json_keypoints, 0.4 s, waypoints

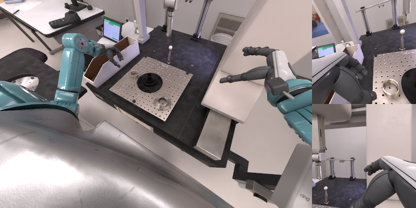R 515 -37 327, 40 70 -59, 90 -18 40, 96, tips 15 -12 123, 21 106 124, 4 106 125. L 489 487 149, 23 -34 -91, -89 -46 -5, 42, tips 15 -17 124, 21 -76 126, 4 -74 125. Camera 158 35 547, 43 26 -86, 52 -85 0
{"right": {"points": [466.9, -121.9, 397.6, 463.1, -26.9, 304.2, 567.3, -48.0, 350.6], "thumb": [15.0, -11.9, 123.1], "index": [21.2, 105.6, 124.3], "middle": [4.0, 106.1, 125.3]}, "left": {"points": [461.1, 527.4, 258.1, 461.0, 472.3, 147.0, 516.4, 500.9, 150.3], "thumb": [15.0, -17.4, 124.5], "index": [20.9, -75.8, 125.6], "middle": [3.9, -74.0, 125.1]}}

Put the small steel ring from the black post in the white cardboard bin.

{"right": {"points": [466.9, -122.0, 397.6, 463.1, -27.0, 304.3, 567.3, -48.1, 350.6]}, "left": {"points": [463.5, 504.8, 208.5, 471.6, 420.1, 110.2, 546.5, 486.8, 110.0], "thumb": [15.0, 0.6, 124.5], "index": [20.9, -94.2, 125.7], "middle": [3.9, -94.8, 125.2]}}
